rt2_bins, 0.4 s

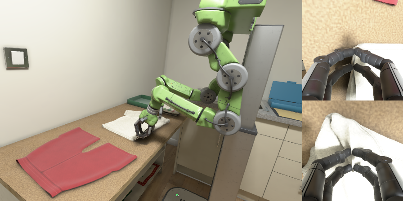R 374 -107 45, 0 1 -100, -31 95 0, 0, tips 18 -8 144, 18 7 143, -18 8 144, -18 -7 144. L 328 194 51, 32 0 -95, 95 -1 32, 0, tips 19 9 145, 18 -4 142, -18 -6 143, -18 9 144. Base. Camera -44 867 466, 43 -86 -28, -88 -47 10

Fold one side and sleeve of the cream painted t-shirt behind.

0 150 128 132 128 128 138 255 128 128 128 128 128 128 128 128 128 128 128 128 148 127 132 129 179 135 255 128 127 128 128 128 128 128 128 128 128 128 128 128 128 128
